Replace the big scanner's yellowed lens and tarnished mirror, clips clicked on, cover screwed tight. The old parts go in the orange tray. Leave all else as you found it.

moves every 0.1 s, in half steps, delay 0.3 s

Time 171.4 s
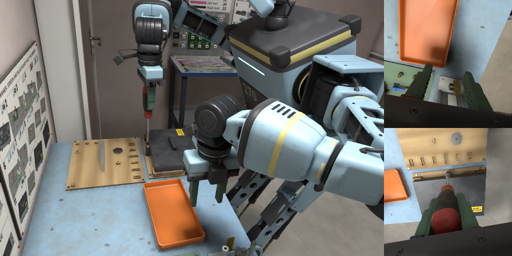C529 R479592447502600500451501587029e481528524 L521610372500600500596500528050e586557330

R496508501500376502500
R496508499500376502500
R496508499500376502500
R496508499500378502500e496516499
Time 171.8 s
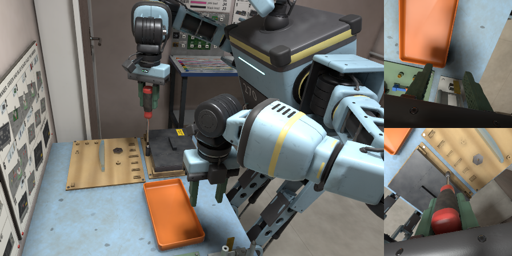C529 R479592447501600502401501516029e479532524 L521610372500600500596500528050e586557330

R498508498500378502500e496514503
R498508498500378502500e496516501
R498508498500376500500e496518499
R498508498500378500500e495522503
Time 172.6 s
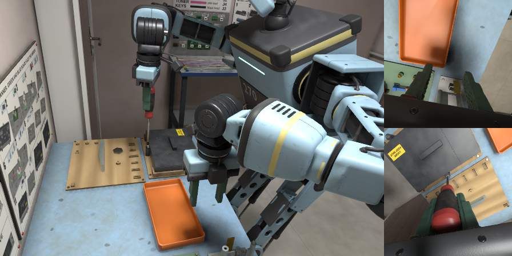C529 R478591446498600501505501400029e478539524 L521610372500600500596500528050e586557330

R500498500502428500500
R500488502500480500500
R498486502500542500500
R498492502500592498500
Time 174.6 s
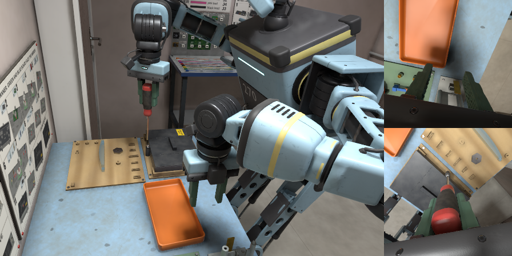C529 R478590447501600501409501540029e480529524 L521610372500600500596500528050e586557330

R502500498500620498500
R502502498500620498500
R502510498502622498500e514472491
R502518498502614498500e516472487
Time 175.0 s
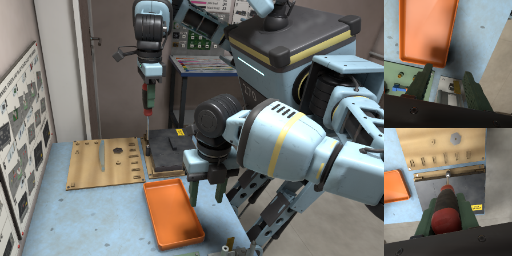C529 R479590447502600499474501596029e482524525 L521610372500600500596500528050e586557330

R500514498500570500500
R500508500500526500500
hold
hold
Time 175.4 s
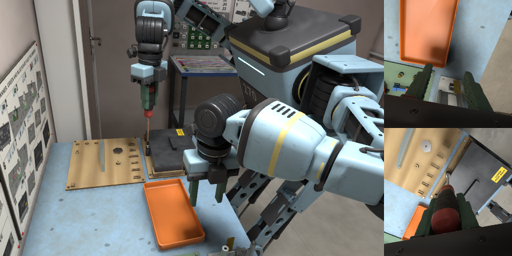C529 R479592447501600498557501582029e485518523 L521610372500600500596500528050e586557330

R500506500500450500500
R500506502500402500500
R499506504500382500500
R499506504500380500500
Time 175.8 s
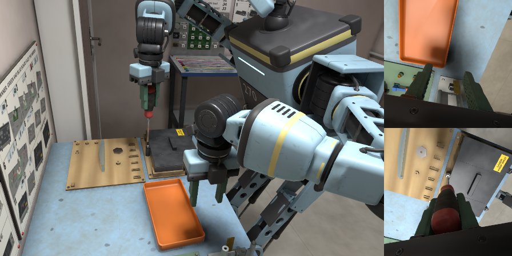C529 R479592447500600498566501575029e486517523 L521610372500600500596500528050e586557330

R496506503500378500500e487528507
R496506503500378502500
R496508503500380502500
R496508503500380502500
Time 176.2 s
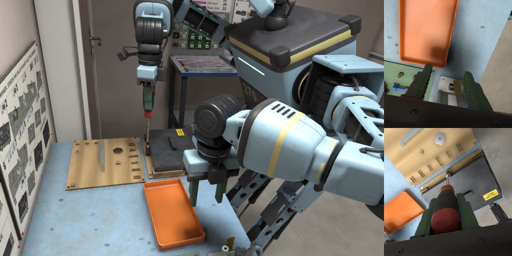C529 R479592447502600499495501600029e482524524 L521610372500600500596500528050e586557330

R496508501500378500500
R496508501500378500500e493520497
R496508501500380502500
R498508500500380502500
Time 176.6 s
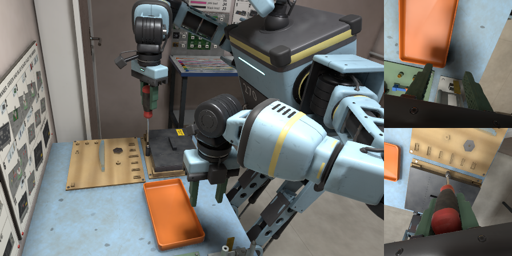C529 R479592447502600501420501560029e480529524 L521610372500600500596500528050e586557330

R496508499500380500500
R496508499500380500500
R498508498500378500500e495520503
R500508498500378502500e496516499
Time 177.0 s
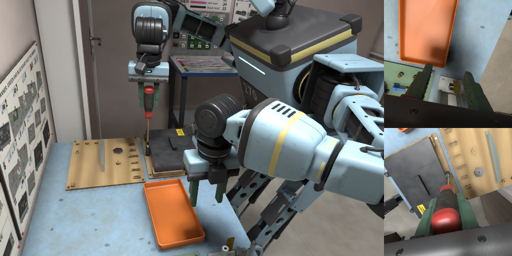C529 R479591447500600502403501476029e479532524 L521610372500600500596500528050e586557330

R500508498500378502500e496516501
R500508498500380500500e495518505
R500508500500378500500e495520505
R500508500500378500500e495522503
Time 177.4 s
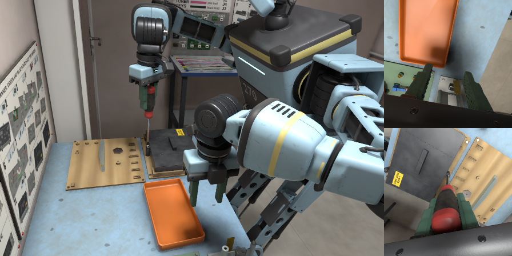C529 R478591447498600502456501410029e478536523 L521610373500600500596500528050e586557330

R502508500500380500500e496516501
R500508500502380500500
R502508502502378502500
R500508502500386502500
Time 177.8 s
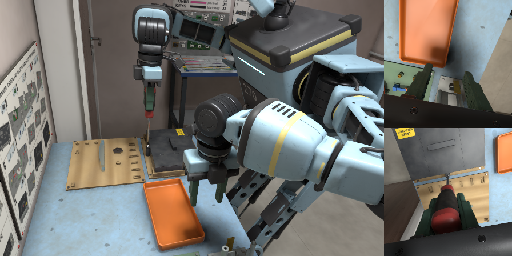C529 R478591446497600500542501409029e477539524 L521610372500600500596500528050e586557330

R500508502500426500500
R498508502502472500500
hold
hold
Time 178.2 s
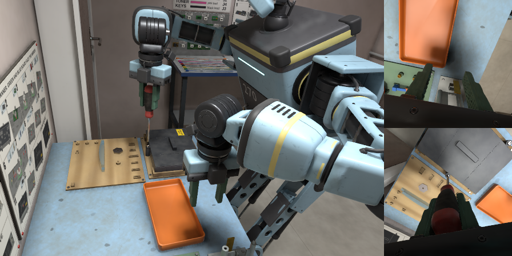C529 R479591446498600498596501471029e477542525 L521610372500600500596500528050e586557330

R500490502
R500474502502504500500
R508474500500530500500
R518486498500562498500e505478495
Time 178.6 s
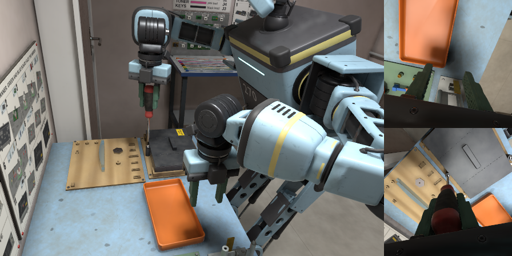C529 R479591446498600498599501483029e477543525 L521610372500600500596500528050e586557330

R526492497500586498500
R530494496499600496500
R530494496499606496500
R530494496501606496500
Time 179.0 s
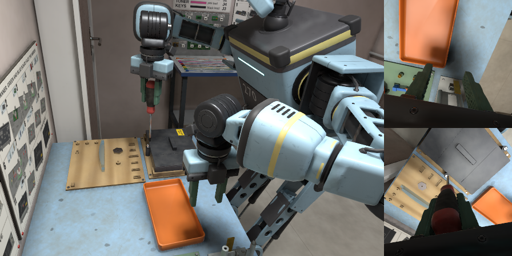C529 R481587446498600499592501461029e477539524 L521610372500600500596500528050e586557330

R530494496502606498500e507474492
R530494498502606498500e511470494
R530492498500608498500e511468494
R532496497500612498500e511472494
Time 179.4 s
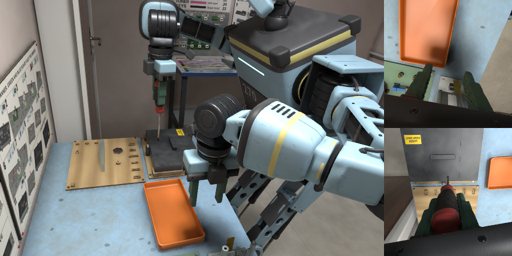C529 R487586445499600500540500408029e479536522 L521610372500600500596500528050e586557330

R532492495500612500500e514466489
R534502495502612498500e514470489
R533494493500610500500
R532500495500612498500
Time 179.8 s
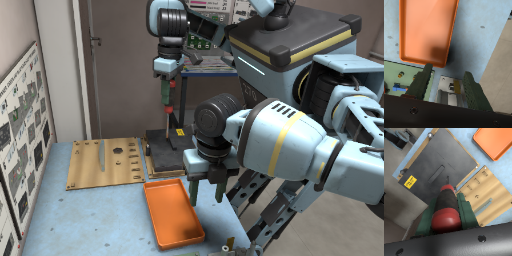C529 R494584444499600500461500408029e481528521 L520610372500600500596500528050e586557330

R534498495500614500500
R534502495500614498500
R534502495500612498500e524460489
R534504495500612498500e528456488
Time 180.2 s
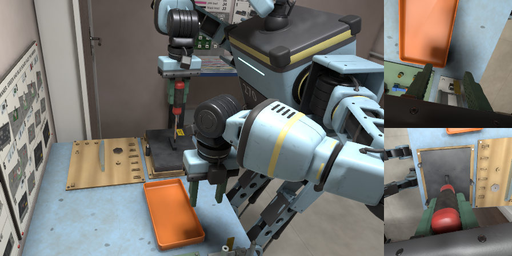C529 R501584443500600501406500467029e484522519 L521610372500600500596500528050e586557330

R535504493500612500500e532456485
R533506493500610498500e532460485
R533506493500612498500
R533504493500612498500
